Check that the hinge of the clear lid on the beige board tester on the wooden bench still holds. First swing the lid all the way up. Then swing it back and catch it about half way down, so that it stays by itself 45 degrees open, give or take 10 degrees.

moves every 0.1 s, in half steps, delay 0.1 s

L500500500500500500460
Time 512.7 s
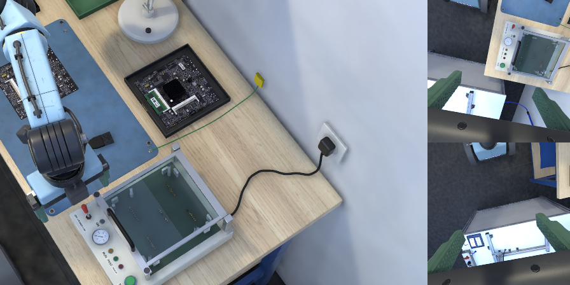C565 R370759290500600500581500558110e303736284 L458784356501600500582499557110e425738423

L497514505500500498460
L493536512500502494460
L491564523501502487460
L492586531499502482462
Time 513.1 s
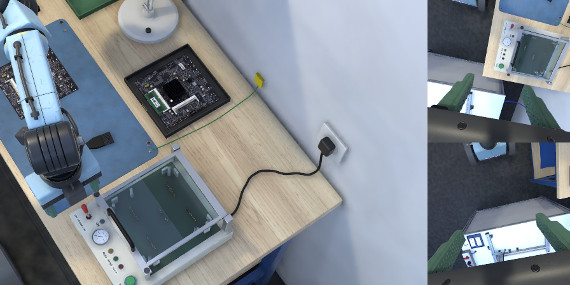C565 R370759290500600500581500558110e303736284 L457791359506600500582495557060e426742428

L490596534499502480500
L492598533500504477500
L497600530500504477500
L501600529500504475500
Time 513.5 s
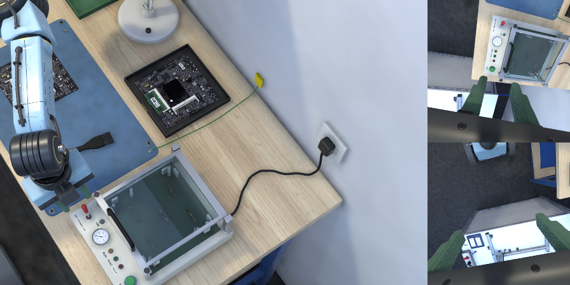C565 R370759290500600500581500558110e303736284 L455810365521598500582483555036e428752437

L507600527501504471500
L514598523500504469500
L520586515500504469500
L525570510501504471500
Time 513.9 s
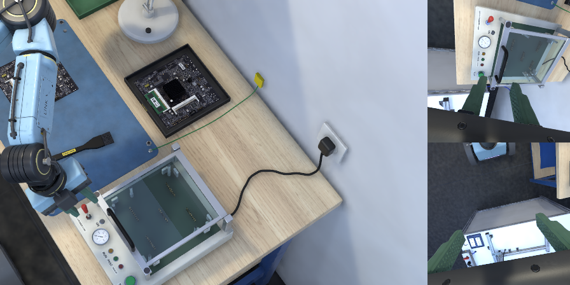C565 R370759290500600500581500558110e303736284 L458832371541591498578466553036e429770445

L524552506500504477500
L519534503500504484500
L513518503501502489500
L506506500
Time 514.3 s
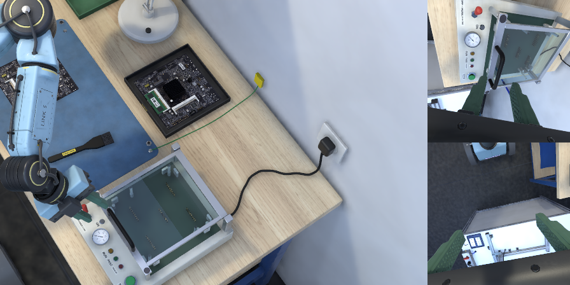C565 R370759290500600500581500558110e303736284 L462842372555583497573454551036e430777445

hold
hold
L502502500
L510512499
L518524499
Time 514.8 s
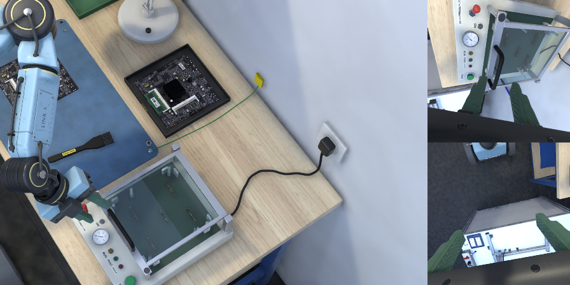C565 R370759290500600500581500558110e303736284 L463842372556583498573453550036e430778445

L527536499
L531544498
L529544499
L524538498
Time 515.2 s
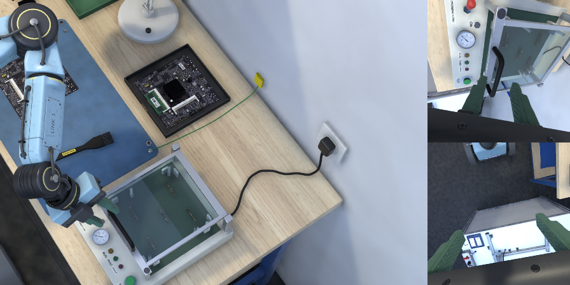C565 R370759290500600500581500558110e303736284 L469851371555583498573453550036e429792445

L520530499
L515524500
L508514500
L504506499
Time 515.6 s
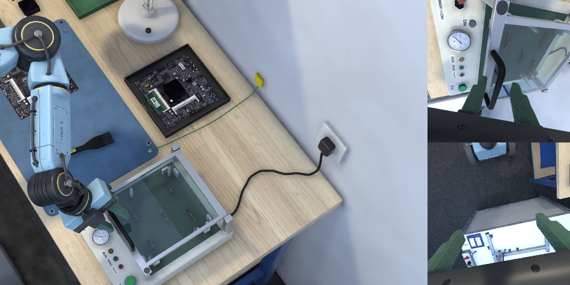C565 R370759290500600500581500558110e303736284 L473857371555583498573453550036e428798445

hold
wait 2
L500500500500500500464
hold
hold
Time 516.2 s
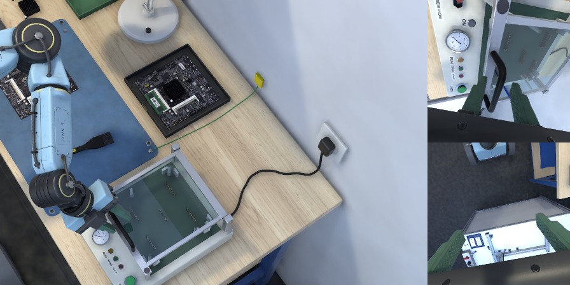C565 R370759290500600500581500558110e303736284 L473857371556583498572453550036e428798444

hold
hold
hold
L504492501
L505478503
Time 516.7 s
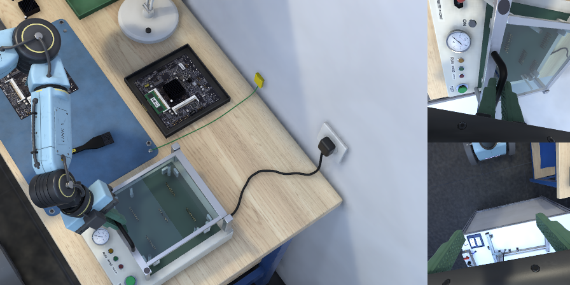C565 R370759290500600500581500558110e303736284 L473858371555583497573453550009e428798444

L510460506
L517438510500500498500
L525426516
L532420521500500498500e501364496
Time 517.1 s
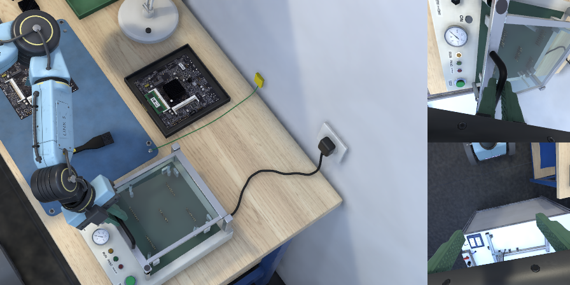C565 R370759290500600500581500558110e303736284 L474851372554584497573455551010e429790445

L542416526
L552414532
L559420538501500498500
L566428541500500498500
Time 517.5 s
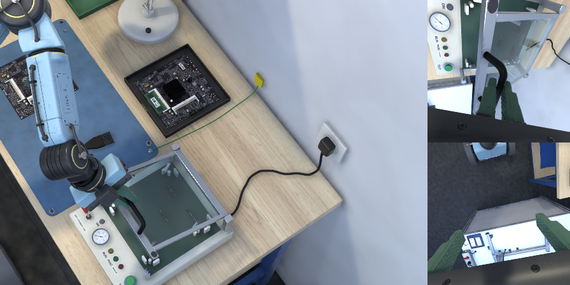C565 R369759290500600500581500558110e303736284 L481834377553585496574456551010e427764445

L572436546
L579444550500498498500
L582454553
L584464555
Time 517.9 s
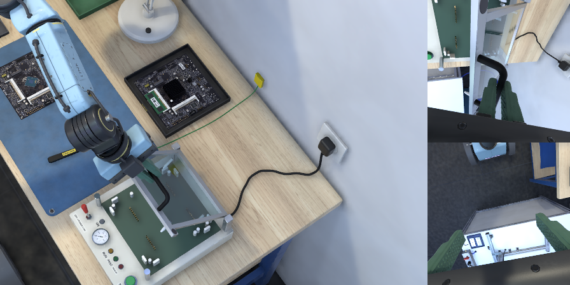C565 R369759290500600500581500558110e303736284 L494820386552585494575458551009e423756447

L586472554501498498500
L587482556500498500500
L586490554
L581500551e524534479
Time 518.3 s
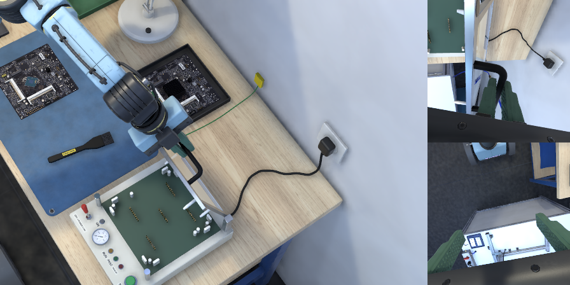C565 R369759290500600500581500558110e303736284 L512812399551586494575459552009e426762446

L574506547500498498500e522526474
L564510541
L552512534
L542512526
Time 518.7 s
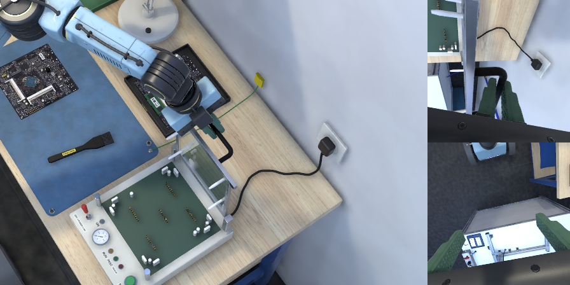C565 R370759290500600500581500558110e303736284 L525813407550586493576460552010e429766442

L529508517
L515504509
hold
hold
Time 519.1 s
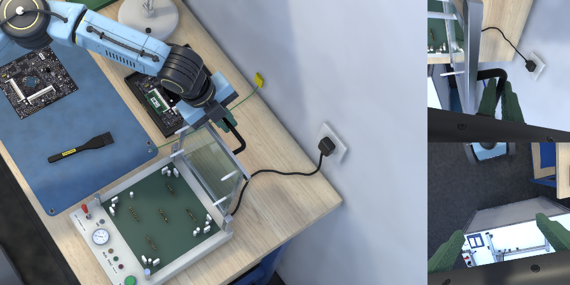C565 R370759290500600500581500558110e303736284 L530815411551586493575460552010e432766438

hold
L507502504
L512502507
L515504509
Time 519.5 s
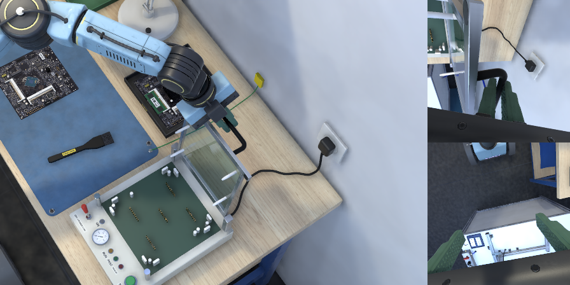C565 R370759290500600500581500558110e303736284 L531815411551586493575460552010e432766437

L512504507
L512504507
L513504509
L515504509
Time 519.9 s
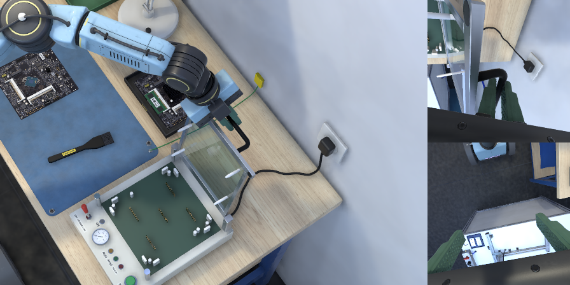C565 R370759290500600500581500558110e303736284 L533816413550586493576460552010e433766435

L502502500500500500500
L502500501
hold
hold
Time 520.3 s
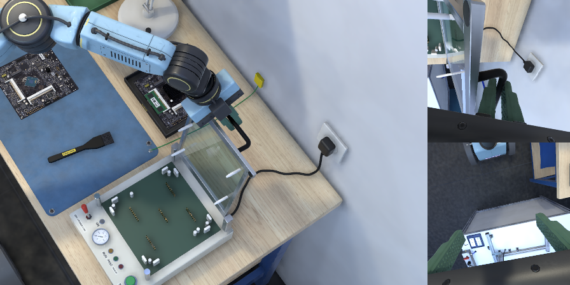C565 R370759290500600500581500558110e303736284 L533816413550586493576460552009e433766435

hold
hold
L487494491501498498500
L472490478503498497500
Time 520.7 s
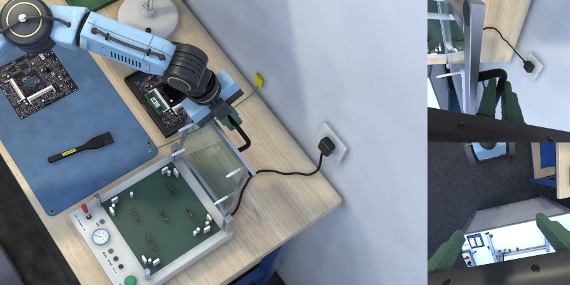C565 R370759290500600500581500558110e303736284 L532815412551586494575459552009e432766437

L454486466503498497500
L445486456501500498500e479506540
L438490450501502496500e477490537
L432496445501500496500e476470527
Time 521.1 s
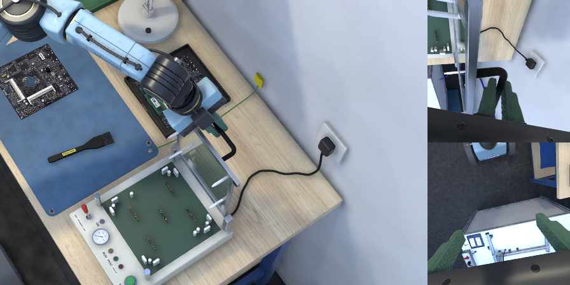C565 R370759290500600500581500558110e303736284 L523812407554584497573454551010e429766443

L427504440499500496500
L424512439499500496500
L427522442501500496500
L433530447501500496500
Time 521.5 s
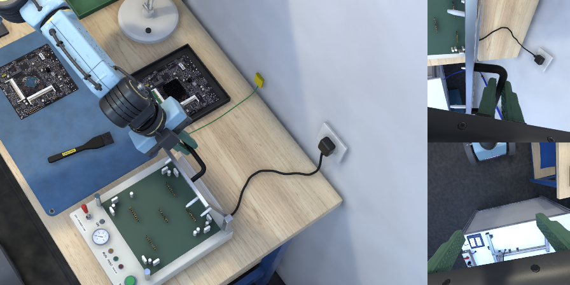C565 R370759290500600500581500558110e303736284 L508813396558581500571449549010e424759448

L440534451500500498500
L448536458500500498500
L460534467
L471528475498500499500
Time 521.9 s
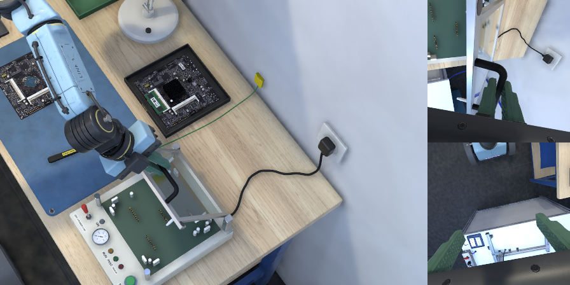C565 R370759290500600500581500558110e303736284 L495819387561579502569445548010e424757447

L483520484
L494512491
hold
L501506496
hold
L502500500500500500500
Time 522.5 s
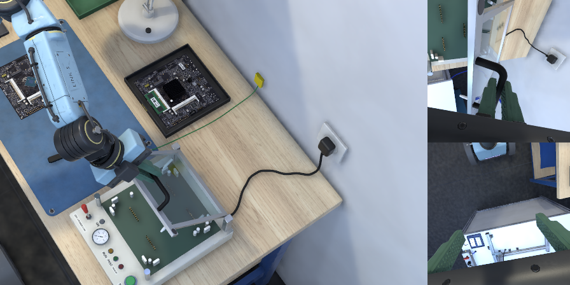C565 R370759290500600500581500558110e303736284 L492821385562578502568445547009e424758447

hold
hold
hold
L500500500
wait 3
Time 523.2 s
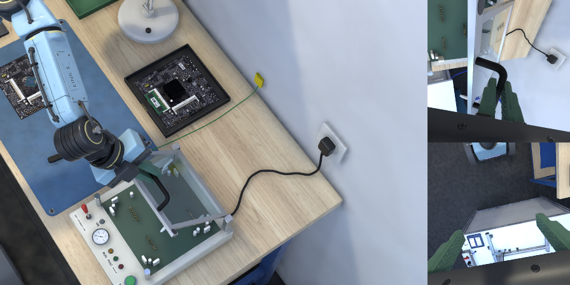C565 R370759290500600500581500558110e303736284 L492821385562578502569445547009e424758447

L500500500500500500522
hold
hold
hold
hold
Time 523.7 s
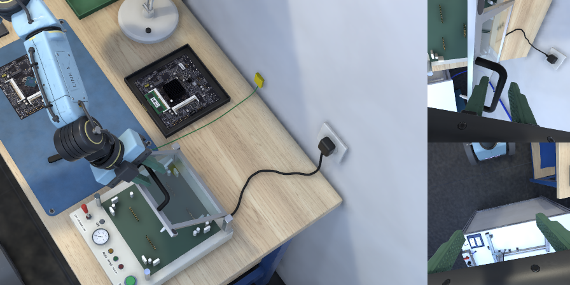C565 R370759290500600500581500558110e303736284 L492821385562578502569445547031e424758447

L493494498
L484484496498500500500
L472464497
L460448498
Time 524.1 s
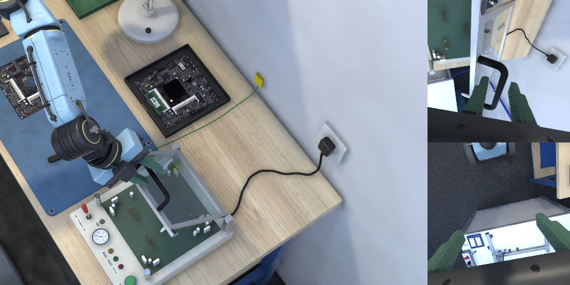C565 R370759290500600500581500558110e303736284 L490819384562579501569445548031e422755448

L450438498
L450436498
L456442499
L465454499
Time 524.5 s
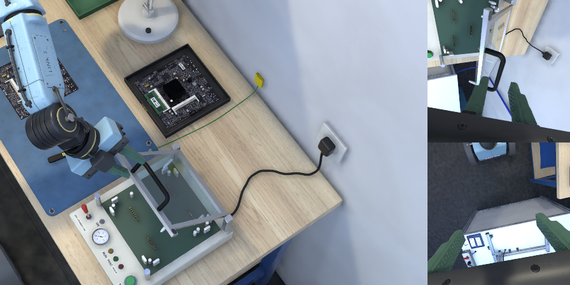C565 R370759290500600500581500558110e303736284 L479805384562578501568445548031e416746450

L475468498
L484480500
L494490500
hold
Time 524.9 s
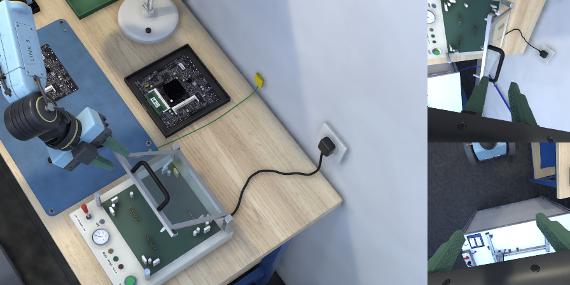C565 R370759290500600500581500558110e303736284 L474799384562579501569445548031e413743451

hold
hold
hold
hold
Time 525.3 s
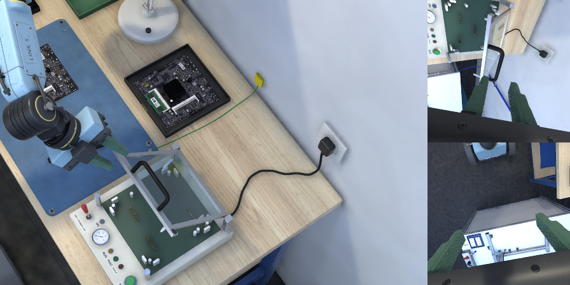C565 R370759290500600500581500558110e303736284 L474799384562579501569445548031e413743451

hold
hold
hold
hold
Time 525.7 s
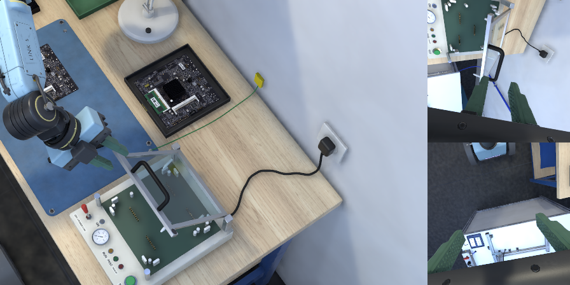C565 R370759290500600500581500558110e303736284 L474799384562579501569445548031e413743451

done
